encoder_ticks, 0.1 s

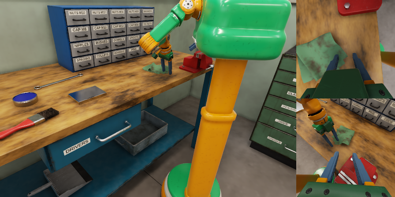R joints 50 30 -64 124 -119 66 1, 308 75 1034, 13 70 -70, 99 -17 1, 41. L joints -32 46 4 135 42 -74 -17, 261 215 897, 29 -18 -94, -70 -71 -7, 42. Torso joints 897. Camera -830 361 1293, 88 -3 -48, -1 -100 4
2612,2386,1321,3461,692,2793,2057,41,1689,2570,2088,3581,2521,1201,1852,42,897

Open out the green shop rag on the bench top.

2612,2385,1321,3459,693,2793,2055,41,1693,2564,2075,3568,2511,1211,1847,42,897
